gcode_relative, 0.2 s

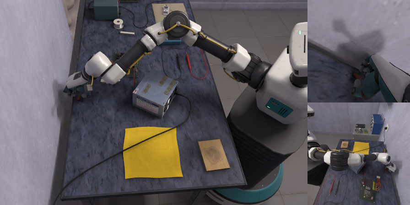R 580 -680 12, 0 0 -100, 57 -82 0, 14, tips 17 26 106, 18 67 107, 6 43 73, -10 40 65, -21 39 59. Camera 919 -51 869, -49 -35 -80, -64 77 6

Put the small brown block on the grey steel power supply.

G91 G1 X-0.1 Y0.0 Z-9.2 A0.0 B0.0 C0.0 S14.0
M100 (thumb) 0.0 0.6 0.7
M100 (index) -0.4 1.9 1.4
M100 (middle) 0.0 0.0 -0.3
M100 (ring) 0.0 0.0 -0.3
M100 (little) -0.1 0.0 -0.1
